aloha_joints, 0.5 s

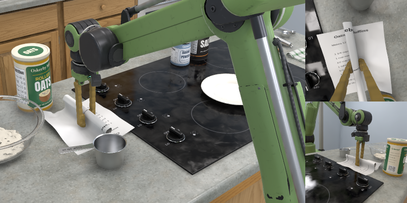R joints 2 29 119 0 89 -2, 793 -25 19, 0 0 -100, 0 100 0, 15. Torso joints 228. Camera -144 594 732, 63 -59 -50, -66 -75 5
[0.034, 0.503, 2.078, 0.001, 1.555, -0.036, 0.15, 0.228]

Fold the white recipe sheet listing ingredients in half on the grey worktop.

[0.034, 0.508, 2.085, 0.001, 1.556, -0.036, 0.05, 0.228]
